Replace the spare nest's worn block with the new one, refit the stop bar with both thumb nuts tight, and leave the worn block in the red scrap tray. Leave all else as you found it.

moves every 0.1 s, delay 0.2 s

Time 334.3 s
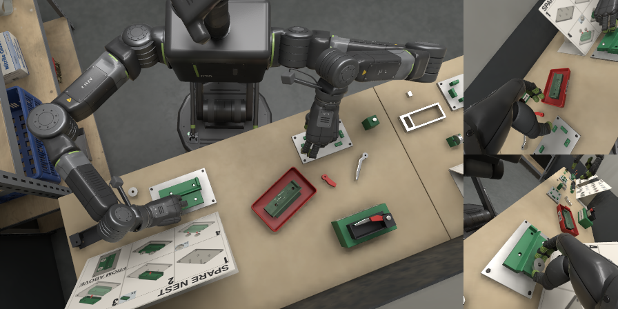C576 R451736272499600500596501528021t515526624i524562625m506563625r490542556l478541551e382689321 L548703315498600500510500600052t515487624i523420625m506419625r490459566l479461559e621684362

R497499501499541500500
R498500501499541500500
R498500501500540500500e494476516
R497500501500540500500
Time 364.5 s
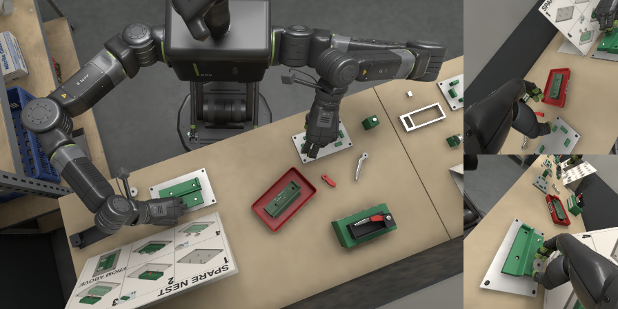C576 R451736272499600501600501499021t513526624i524562625m507562626r490542556l478541551e376688327 L548703315498600501510500600052t515487624i523420625m506419625r490459566l479461559e621683362

R498499503500541500500
R498499503500540500500
R498499503500539500500
R498499504500540500500t504515496i498490497m499487494
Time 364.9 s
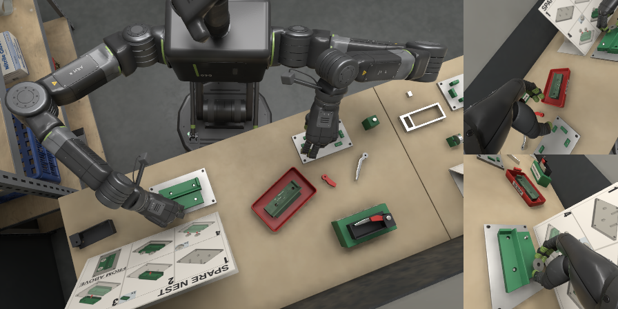C576 R452736272500600501587501451021t514527624i524563625m507562626r490543556l478541551e372682332 L548703315498600501510500600052t515487624i523420625m506419625r490459566l479461559e621683362

R498499504500541500500e511477499
R499500503500541500500
R499499503500541501500
R500499504500541501500e526483484
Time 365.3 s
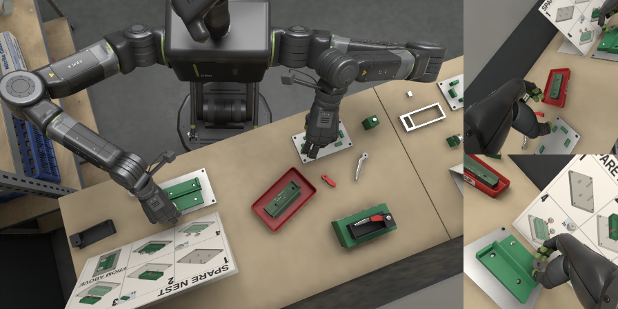C576 R452736272501600500543500410021t516527624i524564626m507562626r490543556l478541551e375672333 L548703315498600501510500600052t515487624i523420625m506419625r490459566l479461559e621683362

R500499503500541501500t501514497
R500499503501541500500
R500499503501541500500e536486480
R500499503500541501500
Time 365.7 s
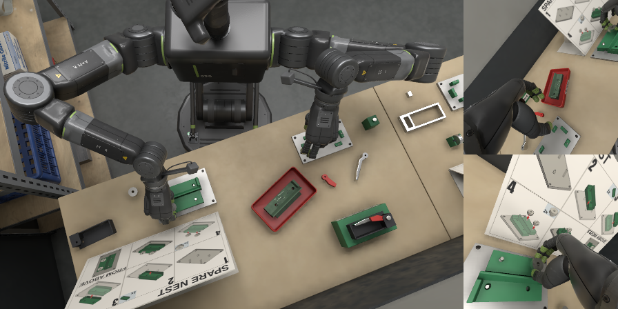C576 R452736272500600500494500400021t516527624i524564626m506562626r490543556l478541551e383667329 L548703315498600500510500600052t515487624i523420625m506419625r490459566l479461559e621684361

R500499503500541501500
R500500503501541500500e536497483
R500500502501541500500
R500499502500541501500
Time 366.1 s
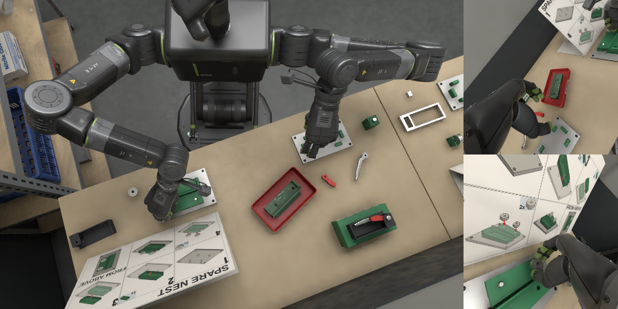C576 R452736272501600500436500423021t516527625i524563626m506561625r490543556l478541551e399663320 L548703315498600501510500600052t515487624i523420625m506419625r490459566l479461559e621683362

R501499503500540501500t500515495m499489495
R501499502500541500500t500514496i499492498m499490496l500501500e528505488
R501499502501540500500t500515496e527503491
R501499502501534500500i499491497e525498495
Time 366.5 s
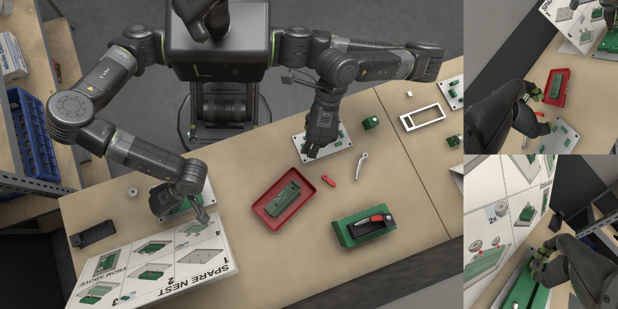C576 R452736271500600500407500464021t516526625i524563625m506561625r490543556l478541551e409664315 L548703315498600500510500600052t515487624i523420625m506419625r490459566l479461559e621683362

R500499501500525500500i498491497
R500499501500515500500
hold
hold
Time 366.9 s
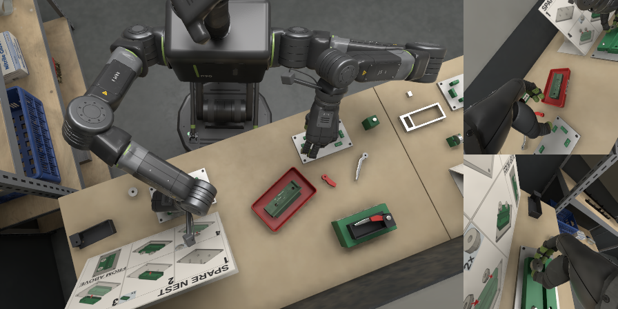C576 R452736271500600500401500510021t515526624i524562625m506561625r490543556l478542551e417664313 L548703315498600500510500600052t515487624i523420625m506419625r490459566l479461559e621684362

Rt501513497i499493498m500491496
Rt500506499i500497499m500496498
Rt500499500i500501500m500501500
Rt500499500
Rt500498500i499501500m500501500
Rt500498500i500502500m500502500
Rt500496500i500505500m500504500
Rt500492500i500511499m500514499r500499502l500500503
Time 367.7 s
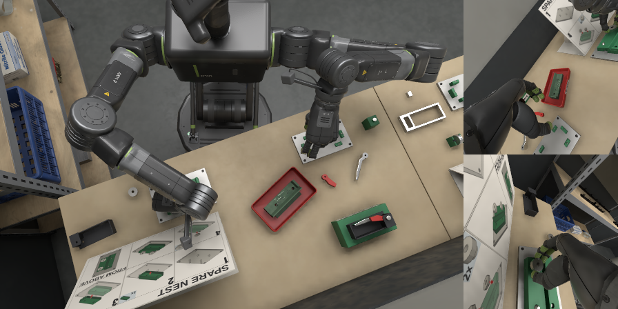C576 R452736271500600500401500515025t515524624i524565626m506563626r490543556l478542551e418665312 L548703315498600500510500600052t515487624i523420625m506419625r490459566l479461559e621684362

Rt500495500i500509500m500511500r500498506l500499504
Rt500498500i500505500r500499504l501497506
Rr500499506l501498503
Rm501504501r500499505l500500502
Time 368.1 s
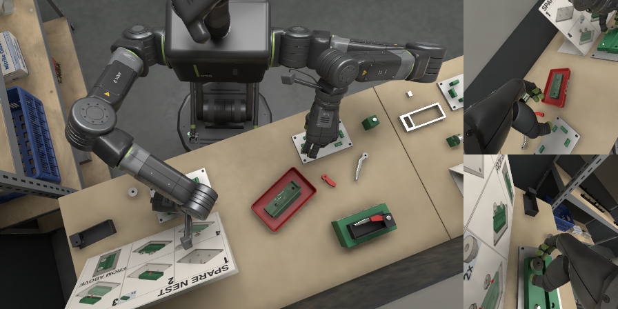C576 R453736271500600500401500515041t515518624i524574625m506572625r490542558l478542553e418665312 L548703315498600500510500600052t515487624i523420625m506419625r490459566l479461559e621684362

Rr501498503l500500502
R499497501500494500500m501505501r500500502
R499495501500486500500
R499495501499472500500m500503500l501500501e489488508
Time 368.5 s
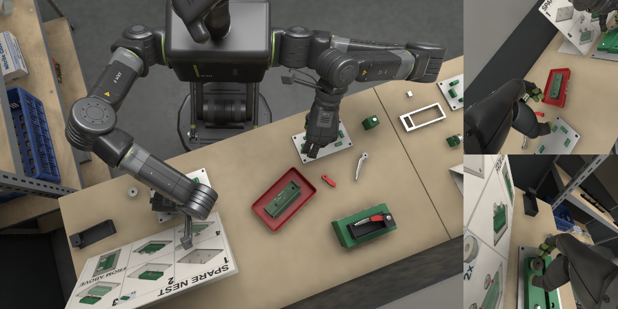C576 R452736271500600500401500515042t515518624i524575625m507574625r490540565l478540557e418665312 L548703315498600500510500600052t515487624i523420625m506419625r490459566l479461559e621683361

R499497501499459499500m499499500
R499498502500452499500m499497500l501499501
R499500502500450500500e468494515
R499499500499450500500
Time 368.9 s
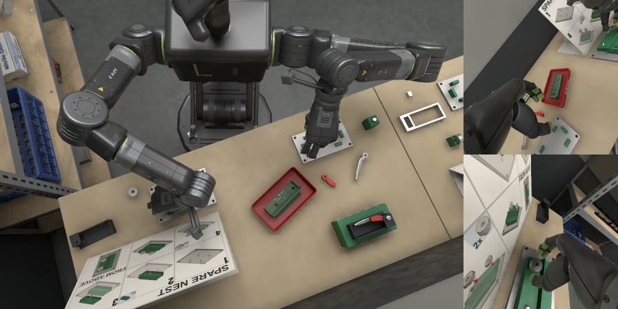C576 R453735271500600500402500480044t515518624i524575625m507578626r490540566l479540559e413661315 L548702315498600500510500600052t515487624i523420625m506419625r490459566l479461559e621683362

R499499500500450500500e460500519
R499498501500450499500
R499498502500450499500e455510522
R499499502500450499500
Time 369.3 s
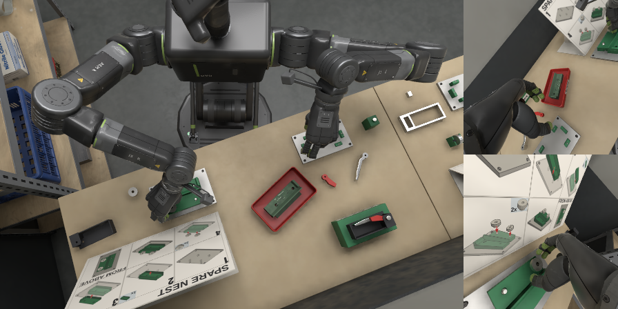C576 R453735272500600501439501421042t515518624i524575625m506575626r490540566l479539560e399660322 L548703315498600500510500600052t515487624i523420625m506419625r490459566l479461559e621683362

R499499501500450500500e461517522
R499500500500452499500
R499499500499456499500
R499498500499459499500e481516511
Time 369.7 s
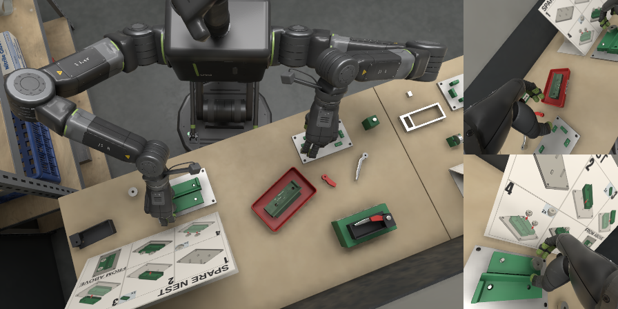C576 R452735273499600501506501400042t515518624i524575625m506575626r490540566l479539560e382665331 L548703315498600500510500600052t515487624i523420625m506419625r490459566l479461559e621683362

R499499500500460499500
R499499500501461499500
R499499500500460499500
R500499500500459499500
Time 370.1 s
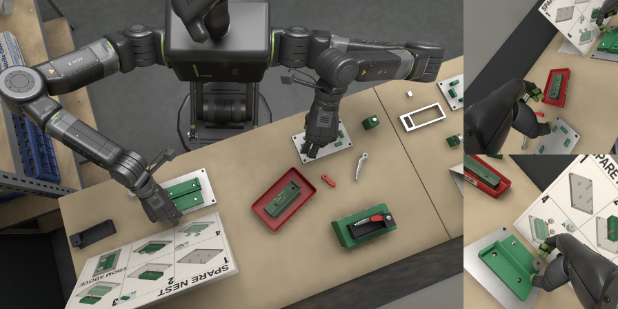C576 R452735273499600501566501425042t515518624i524575625m506575626r490540566l479539560e373675335 L548703315498600500510500600052t515487624i523420625m506419625r490459566l479461559e621684362

R499499500500456500500
R500499501500453500500
R500500501500450500500e521518475
R500500501500449499500
